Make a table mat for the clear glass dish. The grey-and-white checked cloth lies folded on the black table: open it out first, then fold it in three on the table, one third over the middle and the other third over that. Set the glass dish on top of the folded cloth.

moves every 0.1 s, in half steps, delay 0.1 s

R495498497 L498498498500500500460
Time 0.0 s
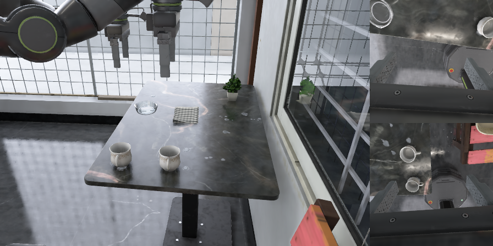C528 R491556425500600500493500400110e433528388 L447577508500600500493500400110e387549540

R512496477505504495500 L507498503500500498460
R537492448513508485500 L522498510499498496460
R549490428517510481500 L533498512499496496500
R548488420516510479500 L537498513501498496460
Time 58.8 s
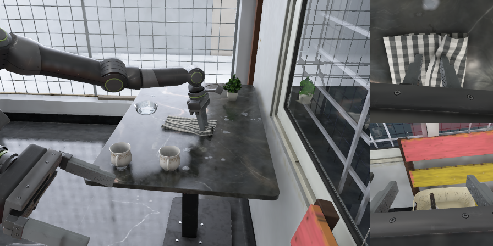C528 R472576330592538494493500400110e399618305 L521645514521598495464503407028e440585496

hold
hold
L496498499502500500493
hold
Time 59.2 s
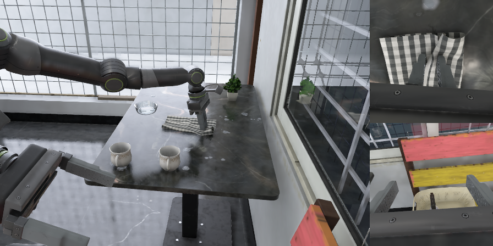C528 R472576330592538494493500400110e399618305 L521645514521598495464503407012e440585497

hold
hold
hold
L496496499500500500494
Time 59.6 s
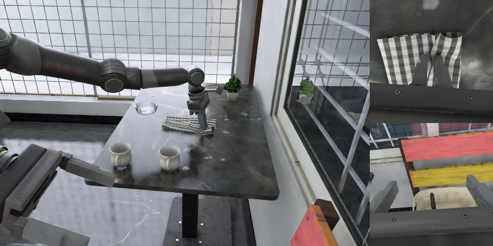C528 R472576330592538494493500400110e399618305 L521645514521598496463504407011e440585496

L496496499500500500494
hold
L496496499
hold
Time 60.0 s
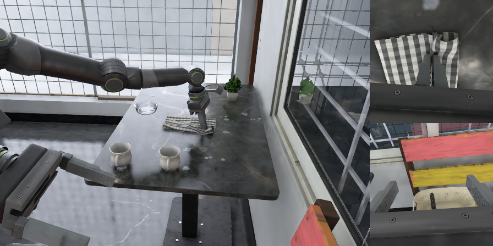C528 R472576330592538494493500400110e399618305 L521645514520598496463503407002e440585496

hold
hold
hold
L494496499
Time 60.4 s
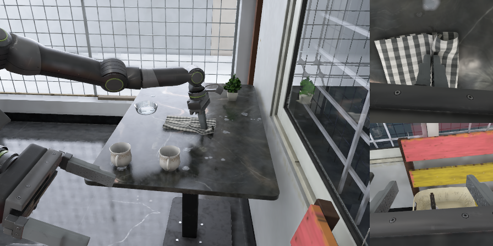C528 R472576330592538494493500400110e399618305 L522645514520598496463504407002e440585496

hold
L494496499
hold
hold
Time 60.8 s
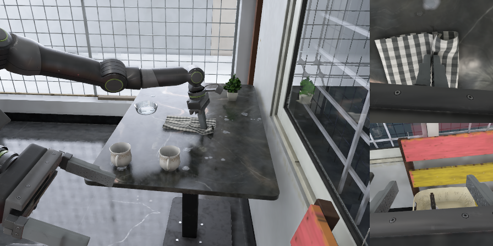C528 R472576330592538494493500400110e399618305 L521645515520598496463504407002e439585497

L494480501493498497500
L493464503489494496500
L490458510487492496500
L490460514485490495500
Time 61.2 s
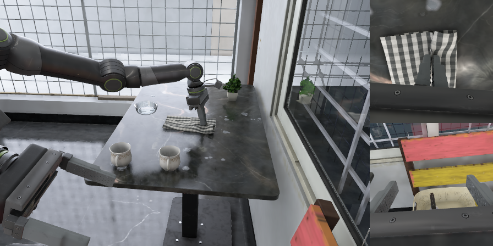C528 R472576330592538494493500400110e399618305 L521640515522597491466499406002e438586499

L492464520482488493500
L495472527482486489500
L500488533483484485500
L504506532484486483500
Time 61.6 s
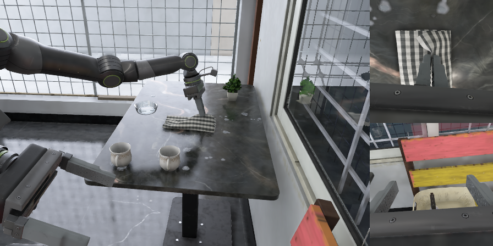C528 R472576330592538494493500400110e399618305 L520634521530593481475489404002e435584506

L507518527488490482500
L508524521493494483500
L506526511497498484500
L503522504500500488500
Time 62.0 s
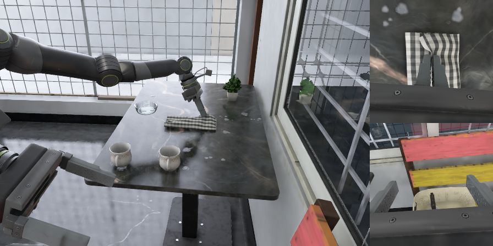C528 R472576330592538494493500400110e399618305 L522638527542588477480484403002e432585510

L500512498
hold
hold
hold
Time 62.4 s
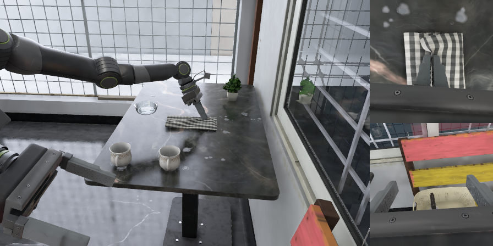C528 R472576330592538494493500400110e399618305 L523642527546585476479485403002e431587510

L496498499500500498517
hold
hold
hold
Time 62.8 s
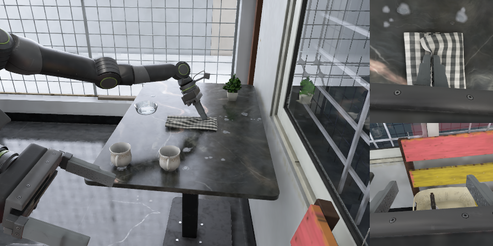C528 R472576330592538494493500400110e399618305 L523642527547585476479485404002e431587510

hold
hold
hold
hold
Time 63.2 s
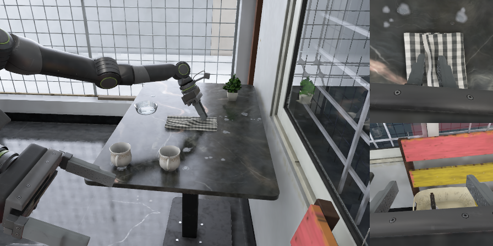C528 R472576330592538494493500400110e399618305 L523642527547585476479485404019e431587510

hold
hold
L497496496
hold
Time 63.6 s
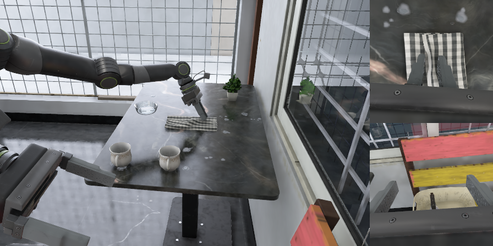C528 R472576330592538494493500400110e399618305 L523642527547585476479485404019e431587510

hold
hold
L491466506501490504540
L482436514501482508540
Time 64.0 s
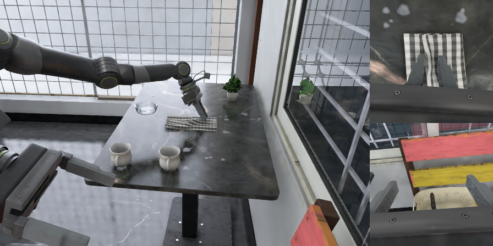C528 R472576330592538494493500400110e399618305 L523642527547585476479485404019e431587510

L462438524504476509540
L440458528504470509540
L426474528502466512540
L420482527502466512540
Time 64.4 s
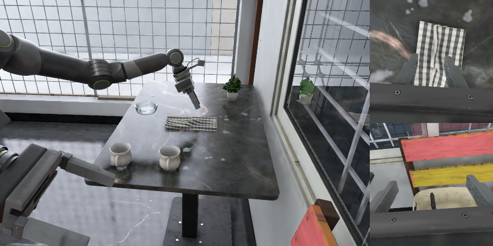C528 R472575330592538494493500400110e399618305 L514629533544589488501486401049e421591518

L418488528502466512540
L416492530502466512540
L414496530502466512540
L412500531503466514529
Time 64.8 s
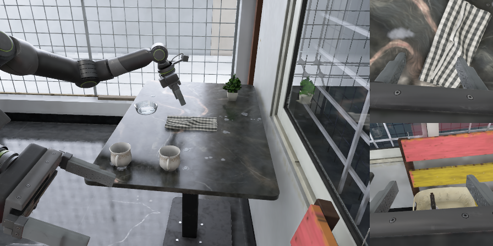C528 R472575330592538494493500400110e399618305 L496627540537593501528490405087e407595529

L407502534503466514500
L403506537502466512500
L401510535502468512500
L402512533500472512500
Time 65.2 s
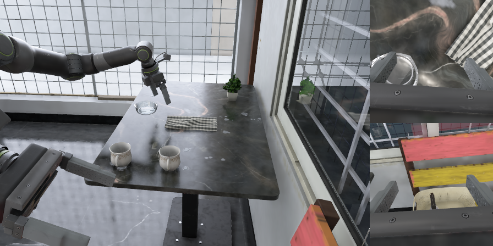C528 R472575330592538494493500400110e399618305 L475629547527596512553496415109e391591538

L410512531500478508500
L426512526501484506500
L456508514501492504500
hold
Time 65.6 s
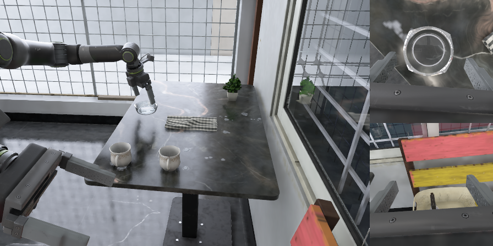C528 R472575330592538494493500400110e399618305 L458632554519597516565500424109e375581547

L498498498
hold
hold
hold
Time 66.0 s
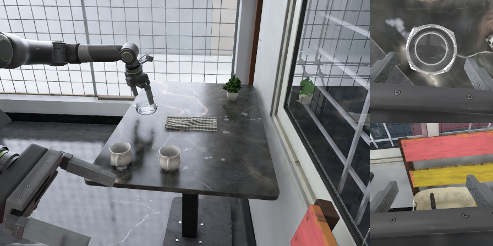C528 R472576330592538494493500400110e399618305 L458632554519597516565500424109e374580547

L498498500
L498498502
hold
hold
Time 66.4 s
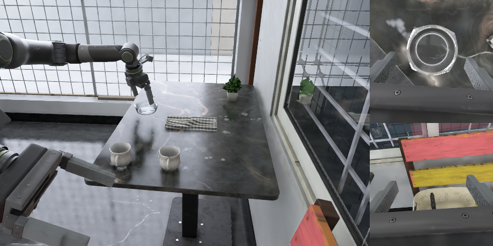C528 R472576330592538494493500400110e399618305 L458632554519597516565500424109e374580547

hold
L507516507
L515534513
L512540508
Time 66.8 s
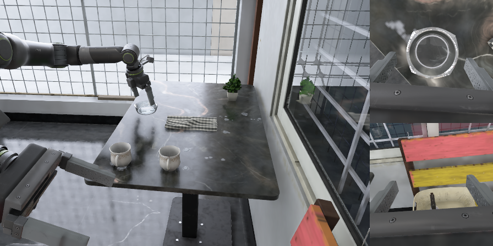C528 R472575330592538494493500400110e399618305 L459635555519597516565500424109e375582546

L504534501
L500530498
L498528498
L498518498
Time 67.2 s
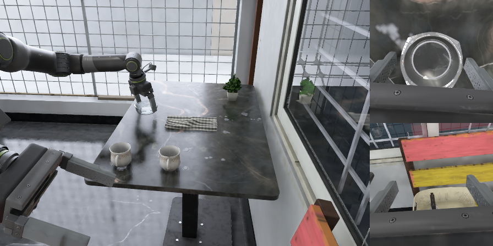C528 R472575330592538494493500400110e399618305 L460642556519597516565500424109e377590543

hold
hold
hold
hold
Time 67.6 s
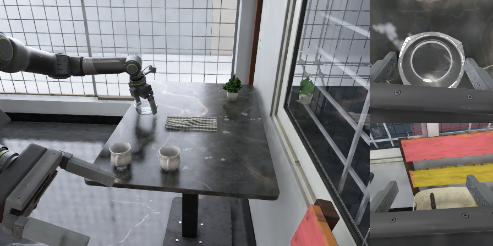C528 R472575330592538494493500400110e399618305 L460645556519597516565500424109e377592542

hold
hold
hold
L500498498500500500460
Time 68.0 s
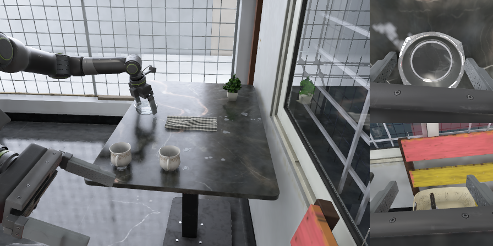C528 R472576330592538494493500400110e399618305 L460645556519597516565500424109e377591542

L500498498500500500460
L498496498500500500460
hold
L498498498500500500460
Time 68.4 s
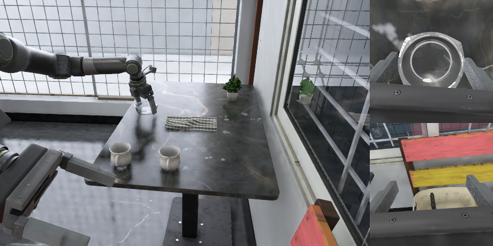C528 R472576330592538494493500400110e399618305 L460644556518597516565500424097e377592542

L498498498500500500490
L498498498500500500490
L498498498500500500490
hold
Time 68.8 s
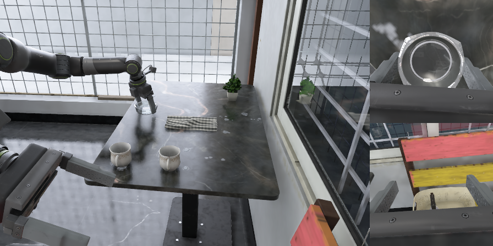C528 R472575330592538494493500400110e399618305 L460644556518597516565500424095e377591542

hold
hold
hold
L498468498
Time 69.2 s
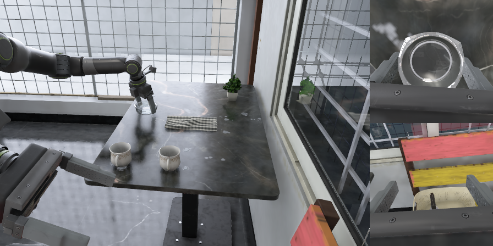C528 R472575330592538494493500400110e399618305 L460644556518597516565500424095e377591542

L502438498
L513426492502502500500
L528432478500504500500
L551456466500508500500
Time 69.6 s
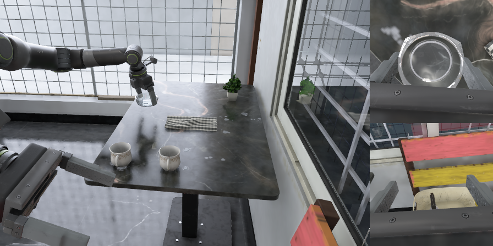C528 R472575330592538494493500400110e399618305 L462634555519597516565500424095e378585544

L571480454500510500500
L580494448500512500500
L582496448502512498500
L580496448502512498500
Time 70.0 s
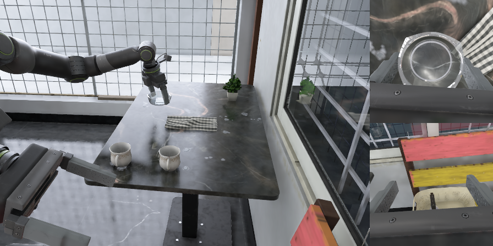C528 R472576330592538494493500400110e399618305 L478629545519597514558500419095e394593536

L578496449502512500500
L580496448500512500500
L579496446500514500500
L576500449502512498500
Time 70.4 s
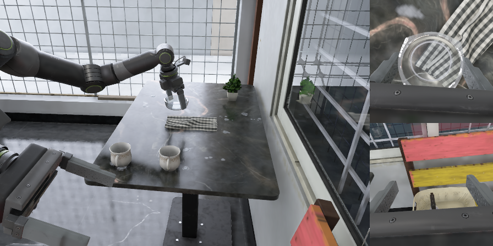C528 R472576330592538494493500400110e399618305 L494629535520597512551500414095e413597522

L569510454502510498500
L545530471500508498500
L520548486
L504548497
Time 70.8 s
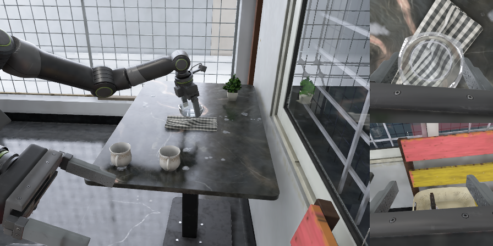C528 R472576330592538494493500400110e399618305 L510634526522597510544500410095e426595509

L498540500
L496530501
L496522499
hold
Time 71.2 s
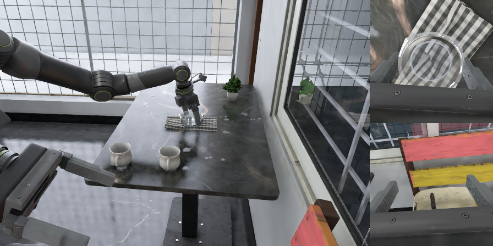C528 R472575330592538494493500400110e399618305 L510643526522597511544500410095e426598507

L498500498
hold
hold
hold
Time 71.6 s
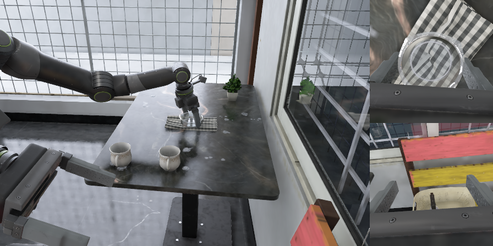C528 R472575330592538494493500400110e399618305 L510644526522597511544500410095e426599507

L498498498500500500515
hold
hold
hold
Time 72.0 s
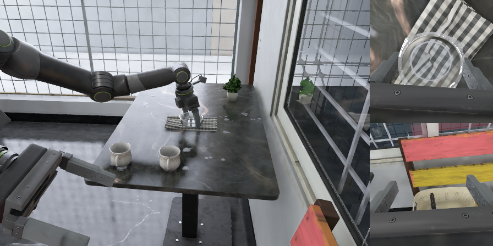C528 R472576330592538494493500400110e399618305 L510644526522597511544500410098e426599507

hold
hold
hold
hold
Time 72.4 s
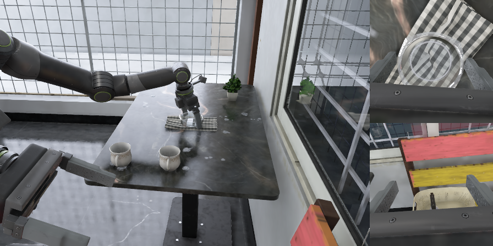C528 R472576330592538494493500400110e399618305 L510644525522597511544500410110e426599507

L498472500
L496446499
L493434497
L485434495
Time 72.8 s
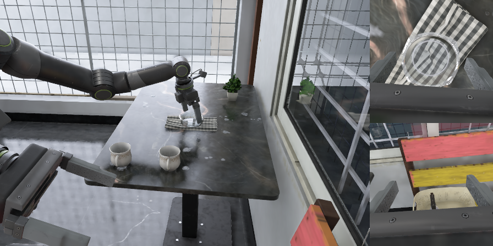C528 R472576330592538494493500400110e399618305 L510636525522597511544500410110e426597508

L465436486502500498500
L445440476
L434442474502500498500
L432442472501500496500
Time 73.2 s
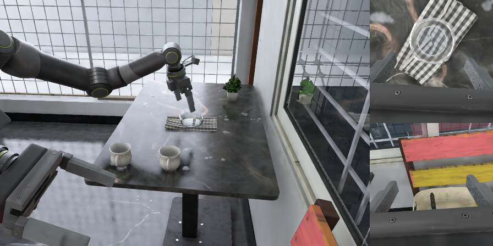C528 R472576330592538494493500400110e399618305 L501623522524596512544500410110e421598514

L429444471501500496500
L434448472
L458468483500500500500
L485488495
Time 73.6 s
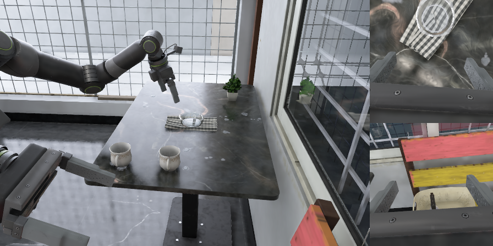C528 R472575330592538494493500400110e399618305 L487611516527595513544500410110e412598522

hold
hold
L498498498
hold
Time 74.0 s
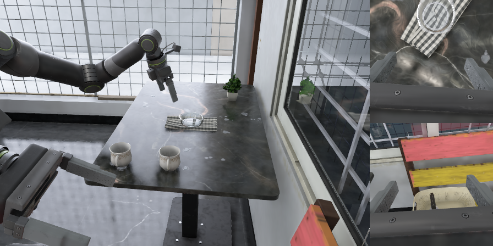C528 R472576330592538494493500400110e399618305 L487611516526596513544500410110e412597523

L498498498
hold
hold
hold
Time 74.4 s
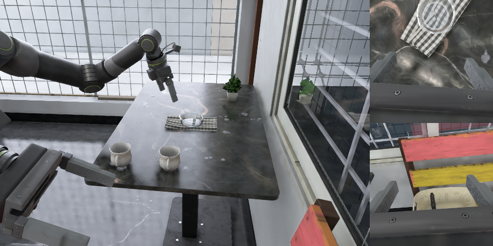C528 R472576330592538494493500400110e399618305 L487611516526596513544500410110e412597523

hold
hold
hold
hold
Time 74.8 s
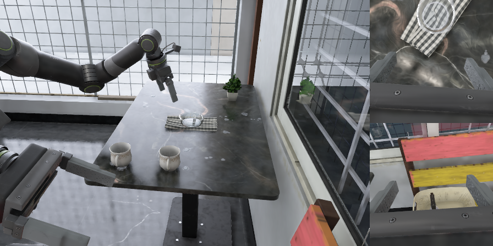C528 R472576330592538494493500400110e399618305 L487611516526596513544500410110e412597523

hold
hold
hold
hold
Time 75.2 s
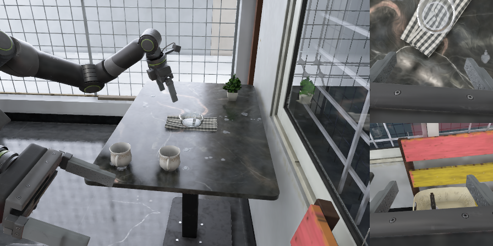C528 R472576330592538494493500400110e399618305 L487611516526596513544500410110e412597523

done
